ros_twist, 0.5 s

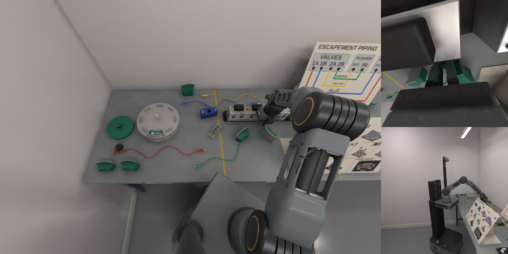R 560 131 56, 0 1 -100, 58 -82 -1, 12. Base. Head 35 60. Camera -6 205 734, 41 29 -87, 57 -82 0

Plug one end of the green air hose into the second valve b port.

twist: {linear: {x: 0.017, y: 0.013, z: -0.001}, angular: {x: 0.00, y: 0.00, z: 0.00}}
gripper: {position: 0.000}
cmd_vel: {linear: {x: 0.000, y: 0.000}, angular: {z: 0.000}}
head: {pan: 0.00, tilt: 0.00}
